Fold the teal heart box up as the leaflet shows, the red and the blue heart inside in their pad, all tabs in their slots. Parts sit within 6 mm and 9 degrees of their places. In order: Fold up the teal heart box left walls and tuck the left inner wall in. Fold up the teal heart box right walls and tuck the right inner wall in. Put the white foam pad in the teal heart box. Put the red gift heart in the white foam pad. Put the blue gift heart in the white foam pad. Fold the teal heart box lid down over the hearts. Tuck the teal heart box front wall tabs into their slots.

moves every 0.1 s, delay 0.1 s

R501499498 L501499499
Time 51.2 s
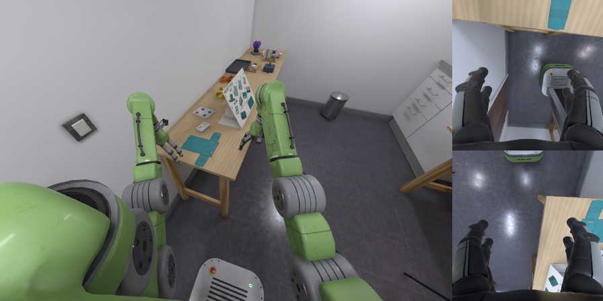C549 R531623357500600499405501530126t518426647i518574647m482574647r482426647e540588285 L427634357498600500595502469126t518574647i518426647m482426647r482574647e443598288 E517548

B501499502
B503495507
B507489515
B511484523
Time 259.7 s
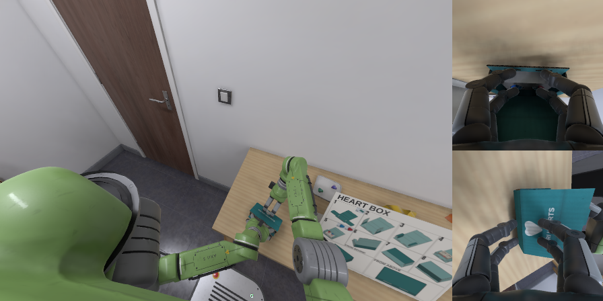C548 R549677315477593471441463429033t518476646i518525647m482525647r482475647e552616257 L538688304545573551424502564037t518528644i518475644m482478644r482523644e437634253 E524547

L497497496t501505502i500494502m500492502r500508502
R500502499 L495496493i500493502m500494501r500506501
R499503498 L492496489t500503501i500495501r500504501
R498504497m500500501 L487497482500500501500t500504500i500494500m500494500r500506500
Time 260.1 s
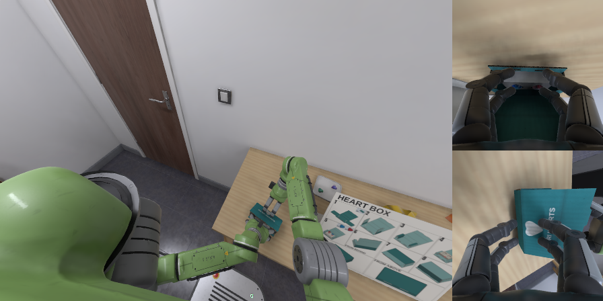C548 R549677315477593471441463429033t518476646i518525647m482526646r482475647e552615257 L537687302544574551424501564046t519532646i518470646m482470646r482530646e436633252 E524547

R499499499500500500500 L500499500500500500500i500495500
Rm500499501 Li500497500
Ri500499500m500499500 Lr500501500
R501501499
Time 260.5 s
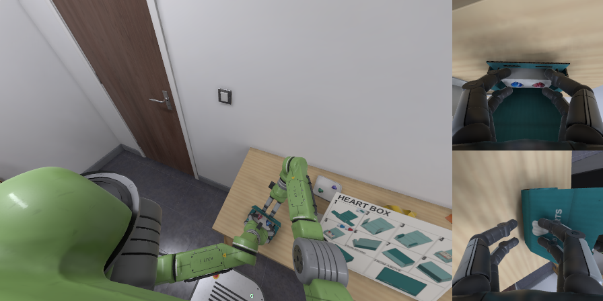C548 R549677315477593471441462429033t518476646i518525647m482525647r482475647e552615257 L536687301544574551424501564055t519536646i518465646m482465646r482536646e435633253 E524547

L500500499
L499500498
R498504497i500501500 L487497484498500502500
R497509494501500499500 L471493464495500504500
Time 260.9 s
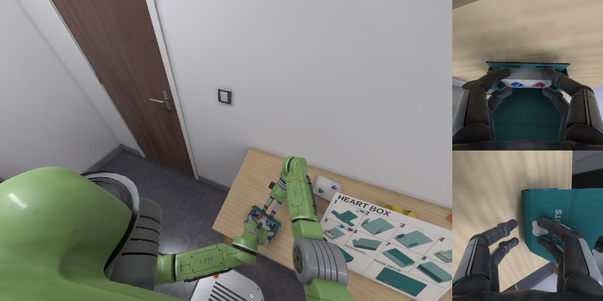C548 R549677314477593470441462429032t518476646i518524647m482524647r482475647e552616257 L536687301544574551424501564056t519536646i518465646m482464646r482536646e435633253 E524547

R497510494 L471488464493500506500
R498507496 L482483478491500508500
R499505498 L495484493491500508500
R500503499 L504487504492500506500
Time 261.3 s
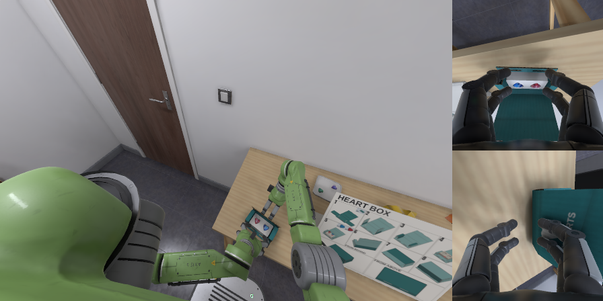C548 R548681313478593471440463429033t518476646i518525647m482525647r482475647e552618255 L526682289538582544424501564056t519536646i518465646m482464646r482536646e427627255 E524547

R501502499 L510492510495500504500
L513497513497500503500
L509501510
hold
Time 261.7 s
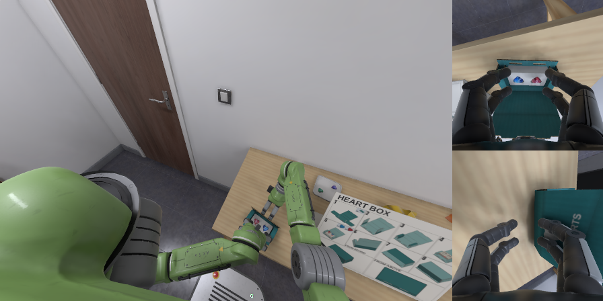C548 R548682313477593471440463429033t518476646i518525647m482525647r482475647e551619255 L528679292532587536424501564056t519536646i518465646m482464646r482536646e435628252 E524547

R499499499
hold
hold
hold
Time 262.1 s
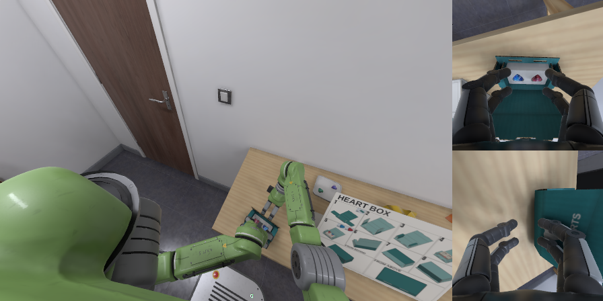C548 R548682313477593471440463429033t518476646i518525647m482525647r482475647e551619255 L529679293532588536424501564056t519536646i518465646m482464646r482536646e436628252 E524547

hold
R500499498
hold
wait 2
R499491497 L498508498505500496500
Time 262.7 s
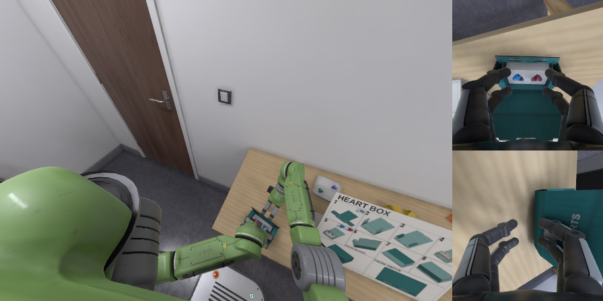C548 R547682312477593471440463429033t518476646i518525647m482525647r482475647e551619254 L529679293532588536424501564056t519536646i518465646m482464646r482536646e436628252 E524547

R497483496 L497516496510500492500
R496482495 L497516495510501491500
R496484495 L498513496508501493500
R498491497 L499510497505500495500
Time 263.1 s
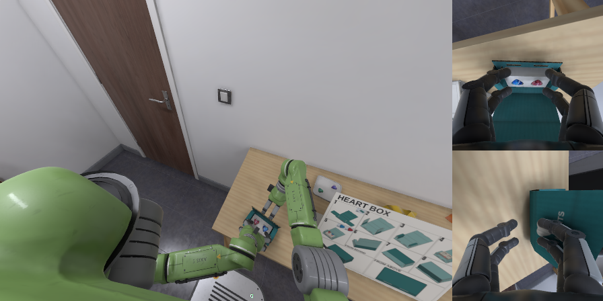C548 R547676311478593472440464428033t518476646i518525647m482525647r482475647e551616253 L529684293539580545424501565056t519536646i518465646m482464646r482536646e430629253 E524547

R500497499 L500508499503500497500
L501507500502500498500
L501506499502500499500
L500504499
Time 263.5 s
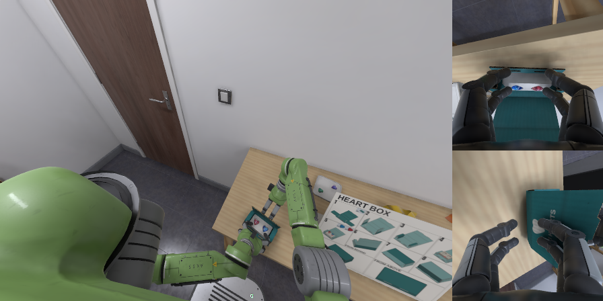C548 R546674311477593471440463429033t518476646i518525647m482525647r482475647e551615252 L529688293543576549424502565056t519536646i518465646m482464646r482536646e427630255 E524547

L499502499
hold
Lm500500501r500500501
R500500498
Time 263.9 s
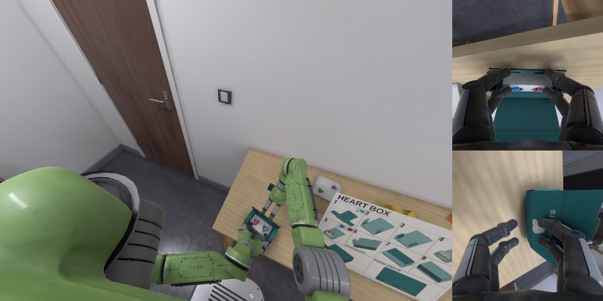C548 R546674311477593471440463429033t518476646i518525647m482525647r482475647e551615253 L529688293544575550424501565056t519536646i518464646m482464646r482536646e427631255 E524547

R497500495
R495501492
R494502491
R493502491
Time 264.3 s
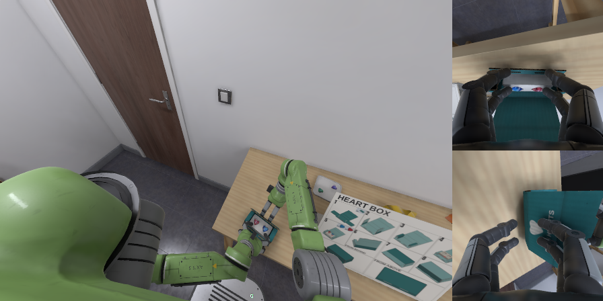C548 R545674309478593471440464429032t518476646i518524646m482524647r482475647e550616251 L529688293544575550424501565056t519536646i518464646m482464647r482536647e427630255 E524547

R494503492m500501500
R495504493
R495505494m500502500 L499502499501501499500
R496505494 L499502498503501498500
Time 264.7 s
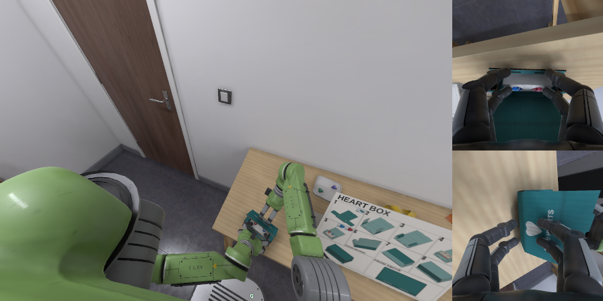C548 R542676306478593471440464428032t518476646i518523646m482523646r482475647e549617248 L529688293544574550424501565056t519536646i518464646m482464647r482536647e427630255 E524547

R497505495m500503500 L499502498505500496500
R497504496i500502501m500503501 L498502498508500494500
R497504496 L497502497510500492500
R498505496 L497502497512500491500
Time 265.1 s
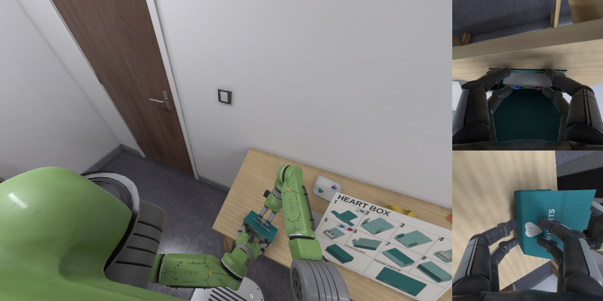C548 R541677305477593471440463429032t518476646i518524646m482524646r482475647e549619246 L529688292550565557424501565056t519536646i518464646m482464647r482536647e424631258 E524547

R498505496 L497502497512500491500i500499501
R498505497 L498502498511500491500
R499504497 L499502498509500492500
R499504497i500503501m500503501 L499502498508500494500
